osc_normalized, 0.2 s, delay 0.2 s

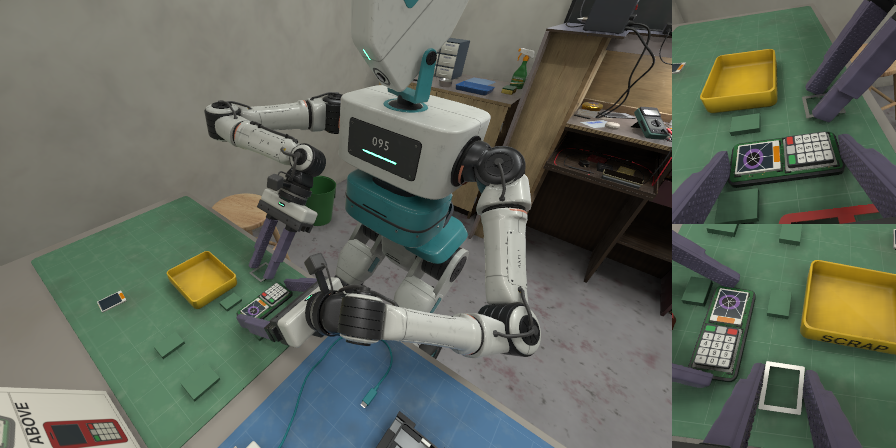R 461 -55 18, 58 5 -81, 8 -100 0, 40. L 508 31 17, 7 -84 -55, -100 -9 0, 110. Base. Camera 726 409 538, -58 -54 -61, -70 71 4

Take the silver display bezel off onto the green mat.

[0.000, 0.000, 0.000, 0.000, 0.000, 0.000, 0.16, 0.000, 0.000, 0.000, 0.000, 0.000, 0.000, -0.93, 0.000, 0.000, 0.000]
